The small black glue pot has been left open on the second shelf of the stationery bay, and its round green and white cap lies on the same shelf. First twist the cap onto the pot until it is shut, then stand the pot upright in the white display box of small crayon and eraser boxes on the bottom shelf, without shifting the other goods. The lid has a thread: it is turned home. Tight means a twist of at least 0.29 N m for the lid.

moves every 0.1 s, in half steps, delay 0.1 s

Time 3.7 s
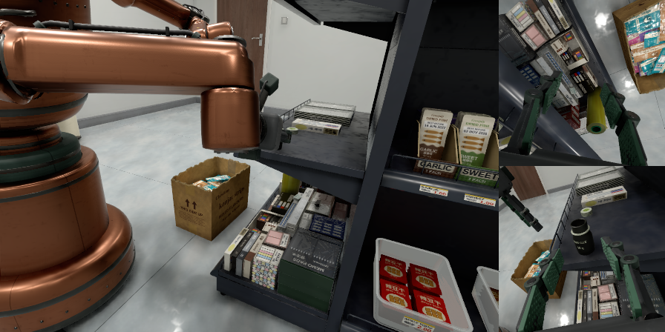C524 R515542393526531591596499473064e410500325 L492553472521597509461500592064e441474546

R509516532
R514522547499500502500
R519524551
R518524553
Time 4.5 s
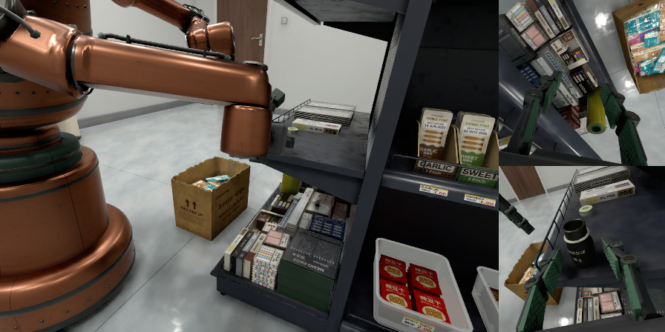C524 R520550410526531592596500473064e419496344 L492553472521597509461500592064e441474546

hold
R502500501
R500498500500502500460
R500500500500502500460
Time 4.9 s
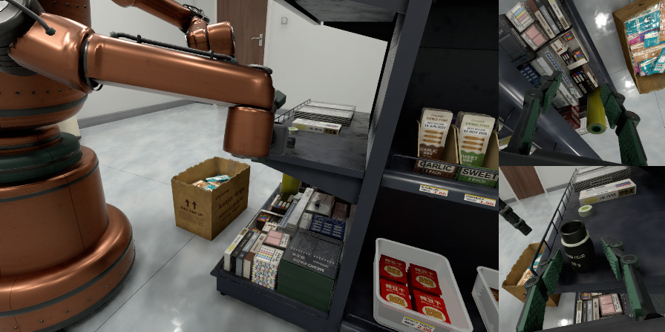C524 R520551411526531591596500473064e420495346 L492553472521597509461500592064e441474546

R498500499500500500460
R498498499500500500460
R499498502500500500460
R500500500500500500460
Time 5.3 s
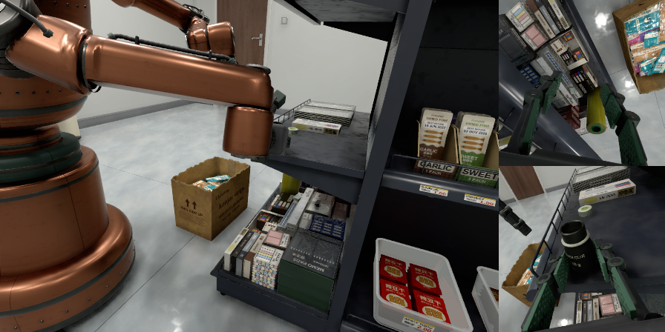C524 R520551411526531591596500472038e420496345 L492553472521597509461500592064e441474546

hold
hold
hold
hold
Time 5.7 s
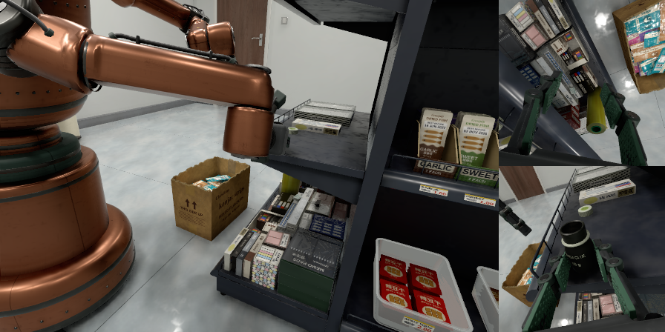C524 R520551411526531591596500472037e420496345 L492553472521597509461500592064e441474546

R498498499
R498486496
R497472495
R497454492
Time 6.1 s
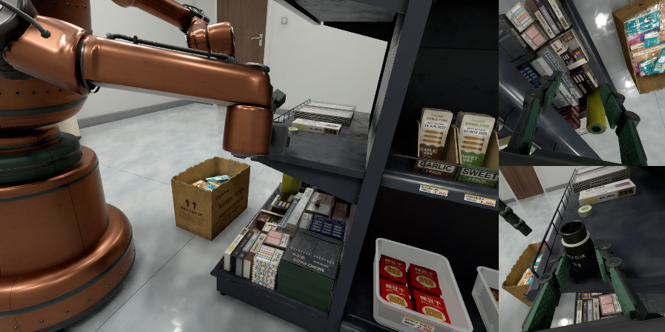C524 R520549411526532591596500472037e419497344 L492554472521597509461500592064e441474546

R495448493
R497452492
R495464493e492496469
R497480495
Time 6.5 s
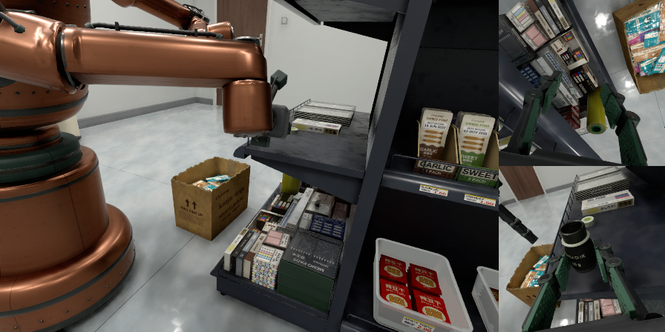C524 R520540409526532591596500472037e416498335 L492553472521597509461500592064e441474546

hold
hold
hold
R485496502 L495494493500492503496
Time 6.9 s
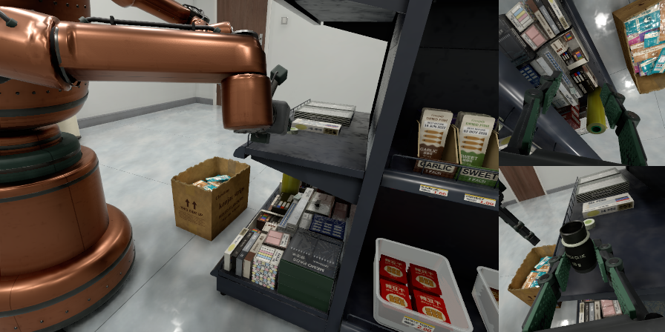C524 R520539409526531591596500472037e416498334 L492553472521597509461500592064e441474546

R468492503500502500500 L491486486499484504500
R446490503500506500500 L484480476496474507500
R432486504501506498500 L480474469495466509500
R416484508501506498500 L478472465494462510500
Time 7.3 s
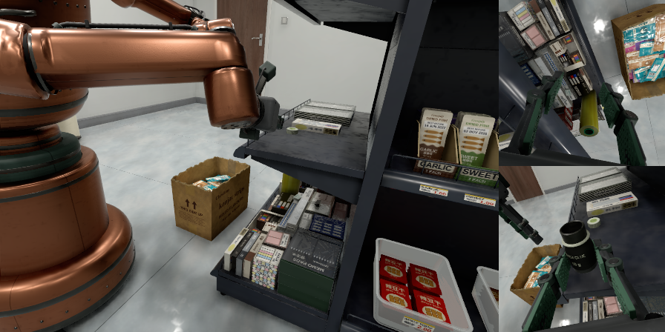C524 R511538409529532590595500469037e407504324 L490550468516598509448500585060e443476543

R410482509501506498500 L479472463492460512500e521514476
R404482512501508498500 L479472463491458511500
R403484513503508500500 L479470463491458511500
R402498518502508501500 L479472463489458512500
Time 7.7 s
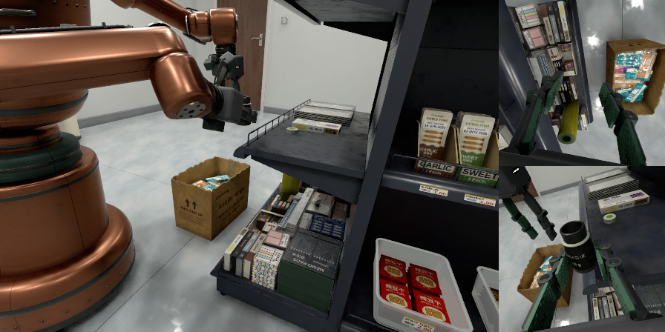C524 R496535411534532588594499465037e396508313 L486546462508599507429501571060e446478540

R406514522502510501500e428522461 L486470464488460511500
R418536529503512500500 L499474467486460509500
R433554534503512500500 L512478474485460508500
R451570537501514498500 L531484480482462508500
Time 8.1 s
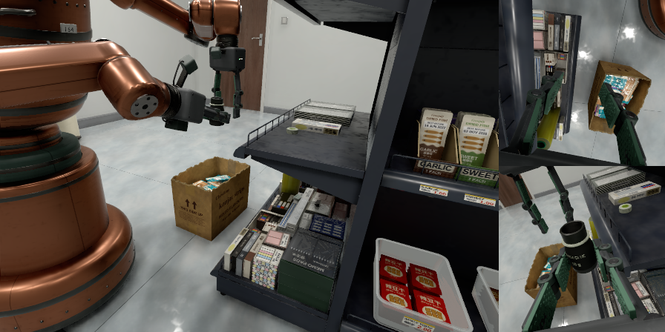C524 R478540416541532586590500457037e379516306 L485540455500600499412500547060e448481537

R467580538500514500500 L547490483481462510500
R477584538500514500500 L567494490476464509500
R482588535500514500500 L583498493475464507500
R487588536500514500500 L599498496473466506500
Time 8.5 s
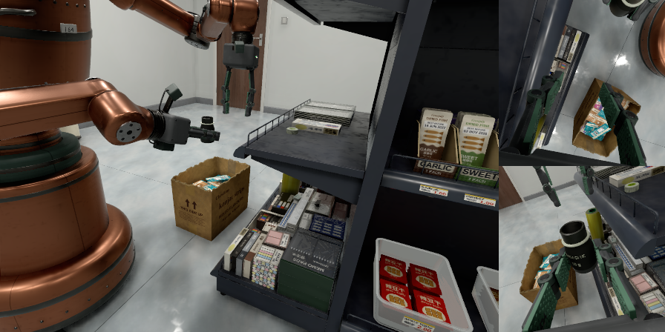C524 R473556423548531582586500450037e369528317 L497539453496599485403500524060e448483536

R488588538500514500500 L608498499473466503500
R490586536498514499500e457548576 L609498500472466502500
R488584535498514499500e458542575 L605498502472466499500
R488578532500514500500e462534570 L606498503473466497500
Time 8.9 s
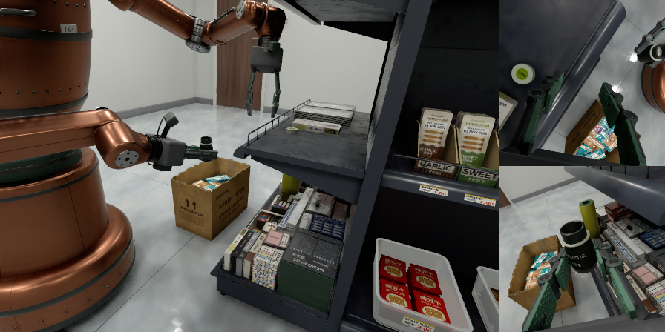C524 R471572429555531578582500442037e361537330 L517539453498594466400499502060e450487532

R491570529500512500500e469526563 L605498502480466496500
R491554522500510500500e478518550 L585506500500474497500
R495540514 L559510496521484500500
R496522507500504500500 L534512495538494502500
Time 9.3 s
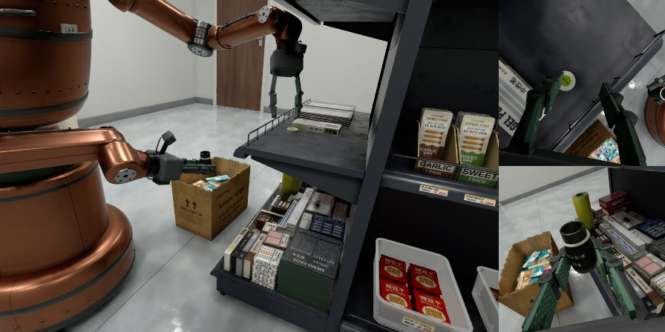C524 R470583434560531574578500437037e357540339 L533540453504593463401499485060e455488525

L521512494543498503500
L514512496544500504500
L511510499540500503500
L508506497531500504500
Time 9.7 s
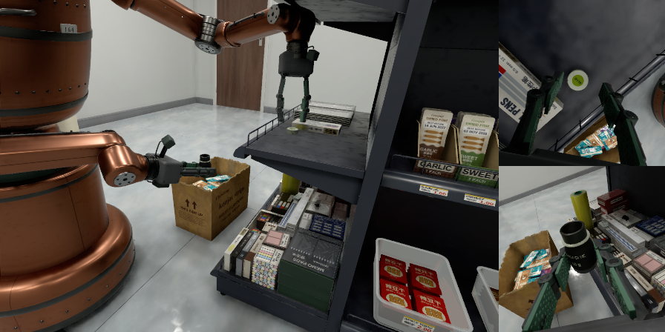C524 R470585434560531573577500437037e356541340 L537542452501599489401499484060e464485513

L506504500524500503500
hold
hold
hold
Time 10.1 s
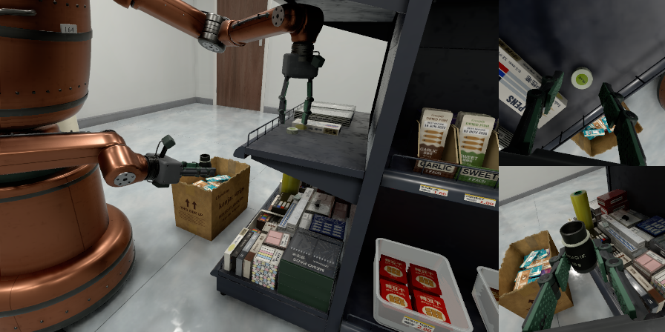C524 R470585434560531574577500437037e356541340 L537543452500600500401500484060e467484508

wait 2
L498514499
L498528499
L497538500
L500532500
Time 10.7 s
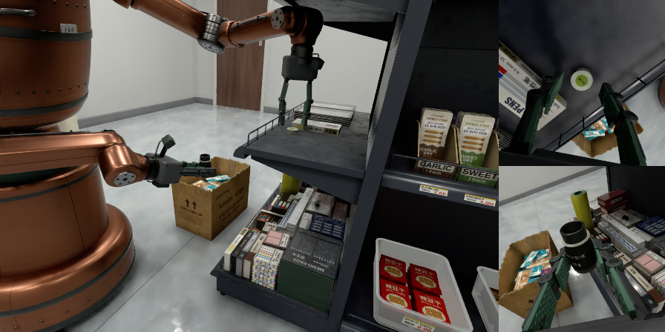C524 R470585434560531573577500437037e356541340 L537547452500600500401500484060e467486507

L500520500
hold
hold
L497500500501500498460
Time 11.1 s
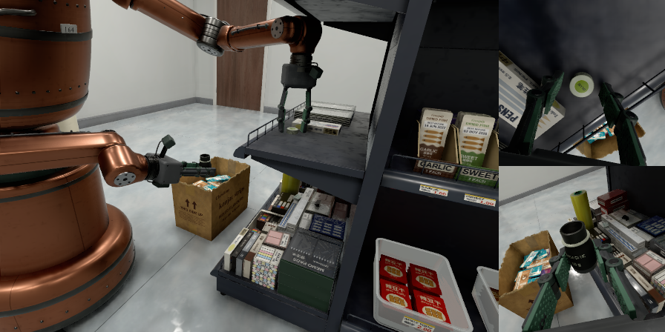C524 R470585434560531574577500437037e356540340 L537550452500600500401500484060e466487507

L499498502500500500460
L499498502500500500460
L500498500500500500460
L498500499500500500460
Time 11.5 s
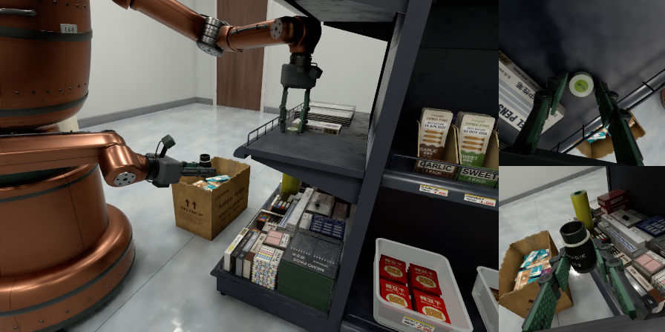C524 R470585434560531574577500437037e356540340 L537550452500600500401500484044e466487507

L498500499500500500464
hold
L500500500
L500498500
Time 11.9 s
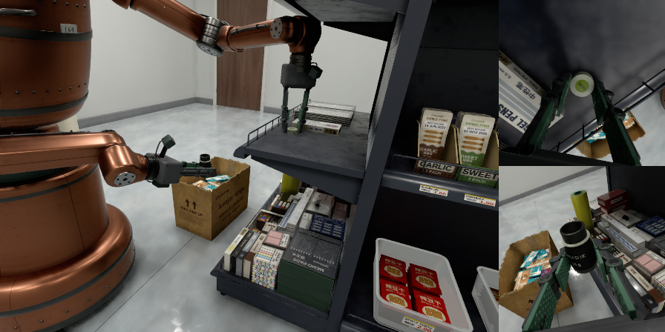C524 R470585434560531574577500437037e356540340 L537550452500600500401500484035e466488507

L500486500496500499500
L500472497489500498500
L500466497477500496500e486490541
L500468497467500495500
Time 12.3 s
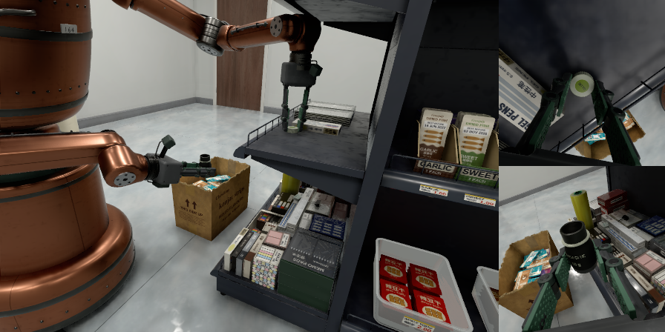C524 R470585434560531574577500437037e356540340 L537547452501600495401500484035e465487510

L500474497459500496500
L500476497454500494500
L500478497457500494500
L501478498460500494500
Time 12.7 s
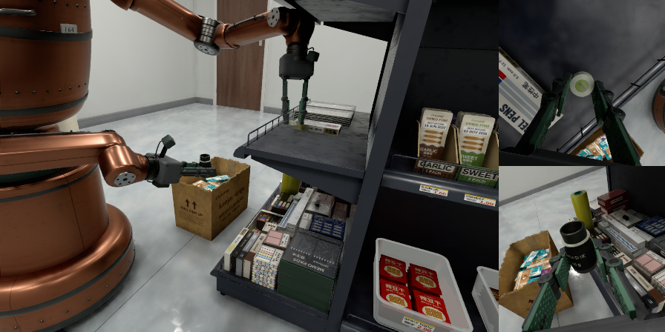C524 R470585434560531574577500437037e356540340 L537542451505595470401500484035e458488521

L500482497468500494500
L500486500477500496500
hold
L500496500494500500500
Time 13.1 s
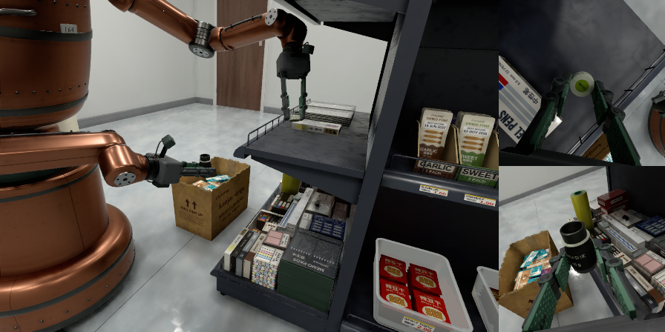C524 R470585434560531574577500437037e356540340 L537540451508588453401500484035e454490525

hold
hold
hold
L479494503500504500500
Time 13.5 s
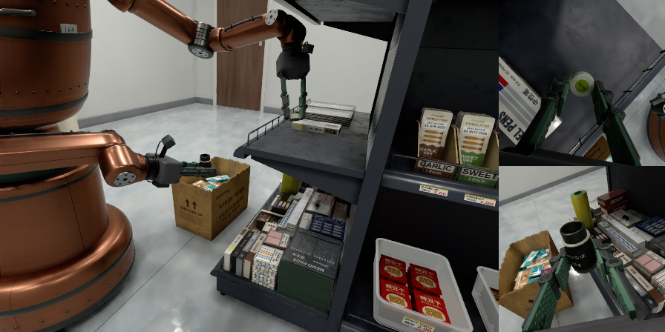C524 R470585434560531574577500437037e356541340 L537539451508587451401500484035e453490525

L456490504500510500500
L428486509501518498500
L409488510502524501500
L394488508502526501500
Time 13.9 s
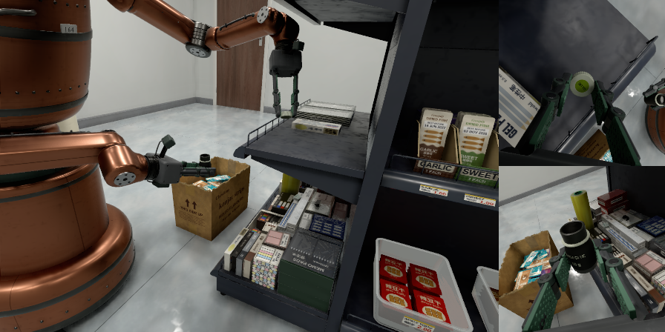C524 R470585434560531574577500437037e356540340 L526537452504587451400501493035e448489532

L387492504504528501500
L384500496510530501500
L383514488514530502500
L387530478521528500500
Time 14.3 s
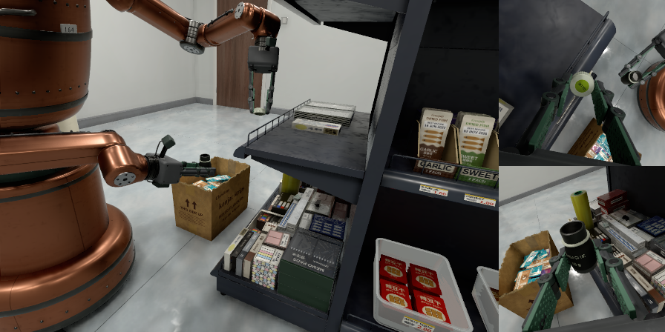C524 R470585434560531574577500437037e356540340 L505537452496590456401501511035e441487540

L393542467527526497500
L402552457531524495500
L412560452532522494500
L418566451534520492500
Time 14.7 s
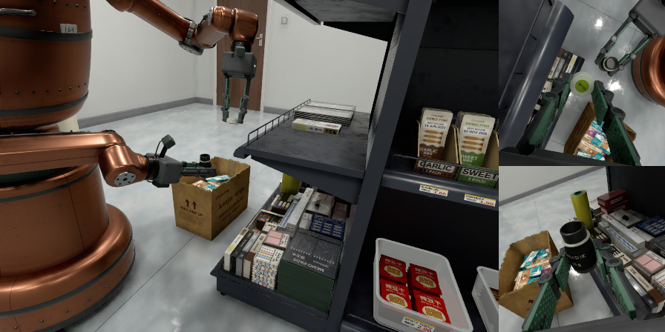C524 R470585434560531573577500437037e356541340 L486547445493597475404500527035e443490537

L423566454533520489500
L428562458530518487500
L438560464526516488500
L457554476518510492500
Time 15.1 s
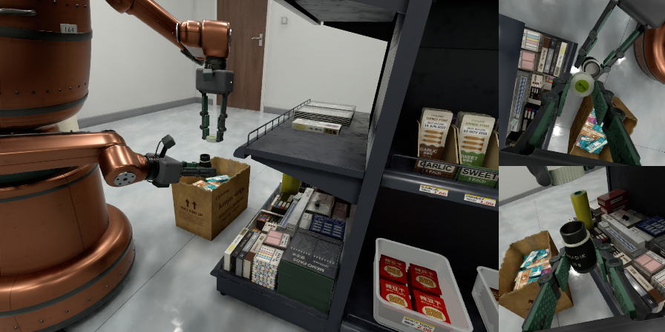C524 R470585434560531573577500437037e356541340 L473559437499600496408500538035e447500525

L479548487
L493530496503502500500
hold
hold
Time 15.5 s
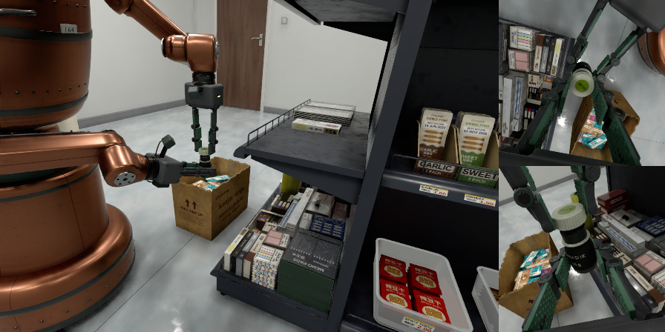C524 R470585434560531574577500437037e356541340 L470565435500600500408500540035e447504521

hold
L499504502
L499506502
L500508500
L502504501
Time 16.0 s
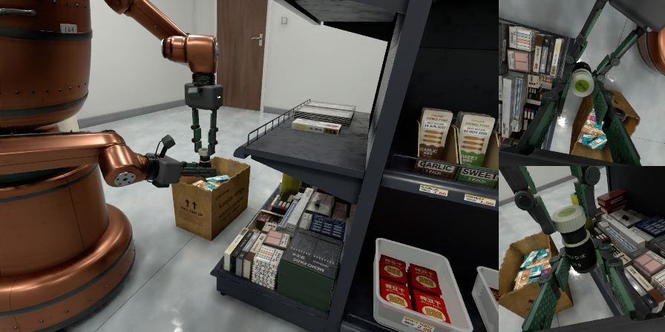C524 R470585434560531574577500437037e356541340 L470566435500600500409500540035e447504521

L502504501
L500504500
L500506500
L498508499
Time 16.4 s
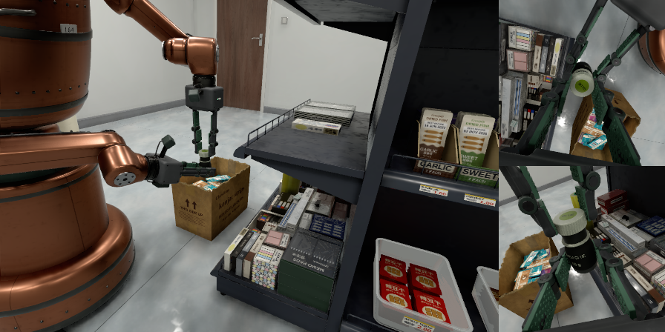C524 R470585434560531574577500437037e356541340 L470567435500600500409500540035e446504521

hold
hold
hold
L500502500
L500508500
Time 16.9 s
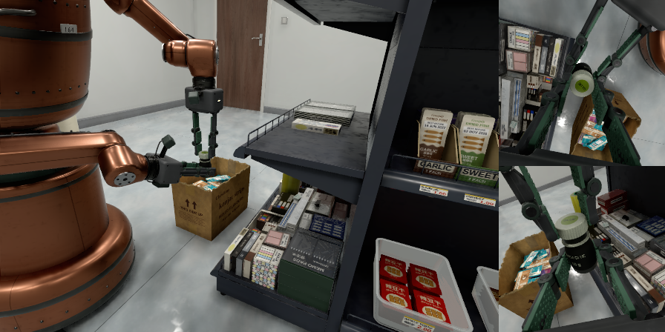C524 R470585434560531574577500437037e356541340 L470568435500600500409500540035e446505521

L500510500
L500510500500504500500
L500506500500522500500
L500506500500548500500e519478503
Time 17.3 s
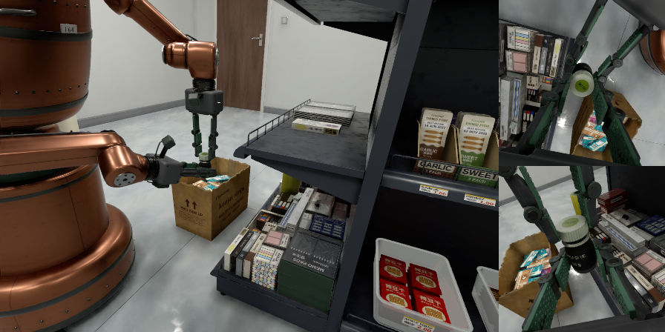C524 R469585434560532573577500437037e356541340 L470570435500600500409500542035e446505521

L500504500500582500500e529462504
L498504499500606500500e533454505
L498502499500620500500
L498502499500622500500
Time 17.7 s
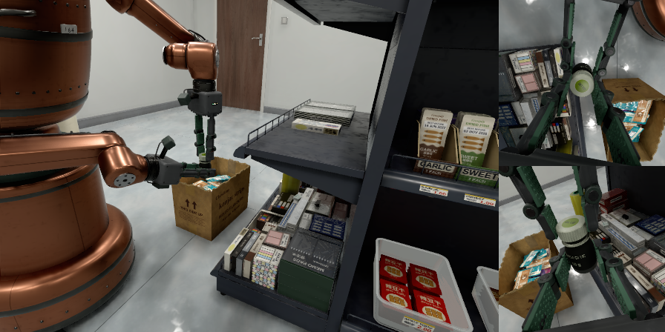C524 R469585434560531573577500437037e356541340 L470570435500600500444500583035e452497522

L498504499500624500500
L500504500500624500500
L500504500500624500500
L498504499500624500500e525458496
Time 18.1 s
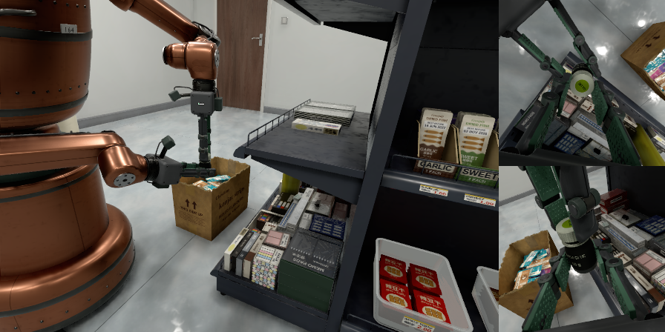C524 R470585434560531573577500437037e356541340 L470570435500600500520500598035e456490522

L498504499500624500500
L498504499500624500500
L498504499500624500500
L497504500500624500500
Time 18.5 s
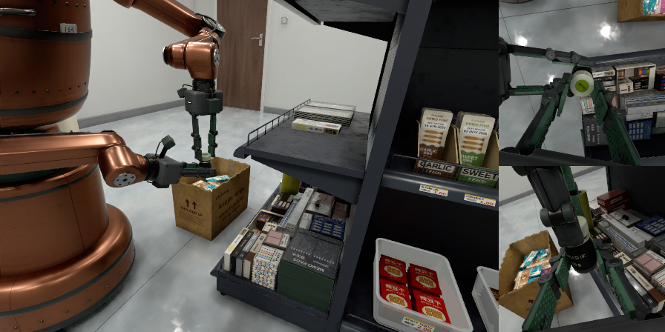C524 R470585434560531573577500437037e356540340 L470570435500600500578500563035e460484521

L497502500500624500500
L497502500500626500500
L497502500499626502500
L497502500499624502500e518466492
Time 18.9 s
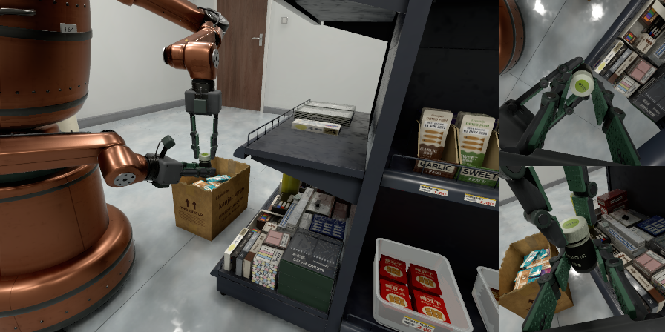C524 R470585434560531573577500437037e356540340 L470570435500600500599500488035e463478520

L497502500500624500500e518466489
R500498500500500500500 L497504500500624500500
L497504500500624500500
L499504502499622502500
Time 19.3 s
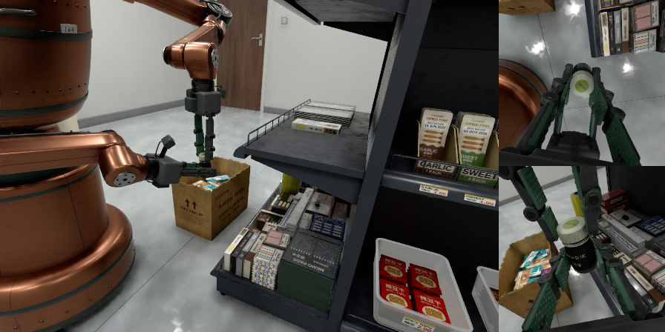C524 R469585434560531573577500437037e356540340 L470570435501600500552500415035e467471518

L499502502499612502500
L497502500500596500500
L497502500500580500500
L497502500500568500500
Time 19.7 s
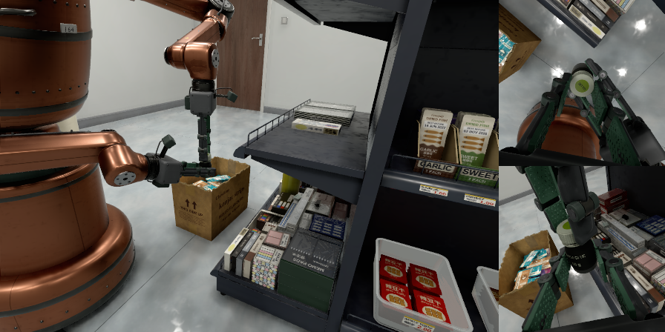C524 R470585434561531573577500436037e355541341 L470570435501600500487500401035e468467517

L500502500502556501500
L497502500502546501500
L497502500499538502500
L497502500499530502500
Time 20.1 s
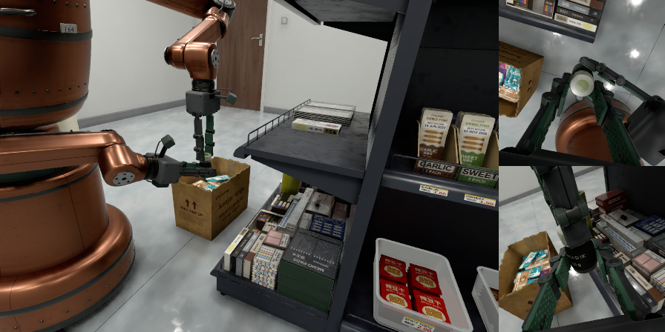C524 R470585434562531572576500435037e354541343 L470570435500600500456500410035e469466516

L497500500500522500500
hold
hold
hold
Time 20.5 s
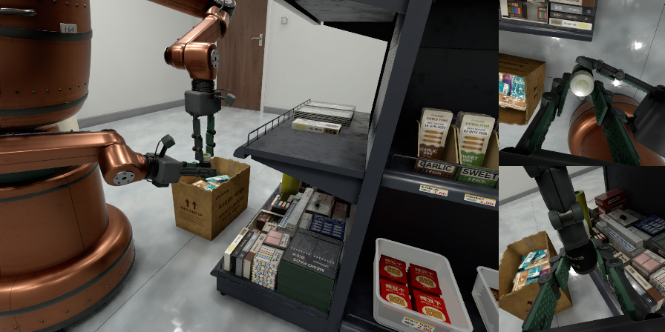C524 R470585434562532572576500435037e354541343 L470570435500600500448500415035e469465516

L499502502500504500520
hold
hold
hold
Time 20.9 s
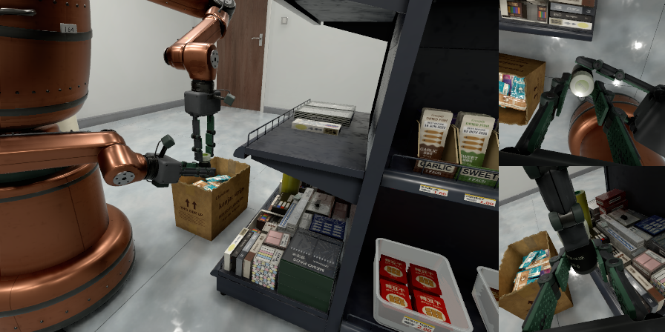C524 R470585434561531573577500436037e356540341 L469570435500600500447500415043e469465516

hold
L500498500
hold
L500498500495496493500
L500498500490490484500
